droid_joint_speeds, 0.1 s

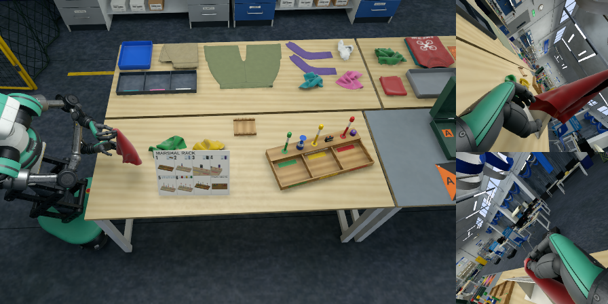R joints 68 -2 -55 94 -43 -115 141, 583 -32 424, 100 -4 -9, -4 -100 0, 0, tips 14 45 123, 21 51 126, 3 46 125, -12 47 122, -28 49 110. L joints 44 42 -85 116 123 71 17, 493 30 153, 71 -69 12, -70 -72 2, 38, tips 15 -20 124, 21 -73 125, 4 -74 125, -12 -74 122, -28 -76 109. Torso joints 259. Base. Camera 1069 -1027 1725, 5 53 -84, 100 -9 0

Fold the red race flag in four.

[0.10, -0.04, 0.03, -0.05, 0.04, -0.02, -0.05, 1.00, 0.000, 0.000, 0.000, 0.000, 0.000, 0.000, 0.000, 0.000, 0.000, 0.000, 0.000, 0.000, 0.000, 0.000, 0.000, 0.02, -0.15, 0.00, -0.25, -0.34, -0.06, 0.41, 0.59, 0.000, 0.000, 0.000, 0.000, 0.000, 0.000, 0.000, 0.000, 0.000, 0.000, -0.013, 0.000, 0.000, 0.000, 0.000, 0.003, 0.000, 0.000, 0.00]
